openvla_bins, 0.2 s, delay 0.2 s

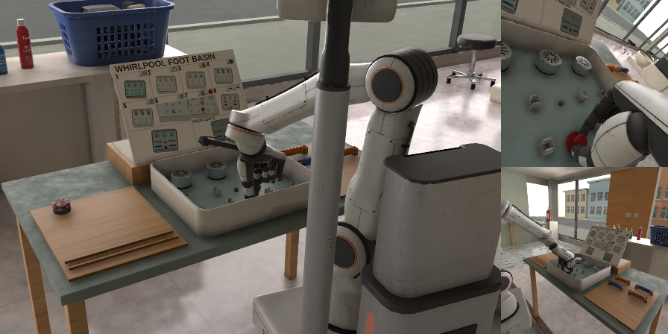R 8 79 1539, -1 89 45, 29 -43 85, 5, tips 22 49 176, 22 85 177, 10 64 89, -14 60 80, -31 59 72. Base. Camera 754, 2 -91 -42

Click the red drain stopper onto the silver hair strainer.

128 129 128 128 128 128 0 128 128 128 128 128 128 128 128 128 128 128 128 128 128 128 128 128 128
